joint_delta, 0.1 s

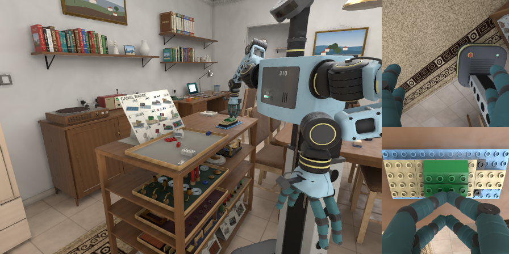R joints 42 142 -116 93 -36 42 -116, -77 -658 77, 0 1 -100, -85 -53 0, 0, tips 19 -3 131, 19 7 131, -19 6 131, -19 -5 131. L joints 71 101 -92 137 -103 73 -52, 282 343 69, 0 0 -100, 0 -100 0, 112, tips 19 66 131, 19 -66 131, -19 -66 131, -19 66 131. Torso joints 739. Base. Camera 663 667 421, -29 -92 -27, -95 31 -2

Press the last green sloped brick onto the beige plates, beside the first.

R502498496501499495500501t500522486i500467477m500469478r500530478 B500500500
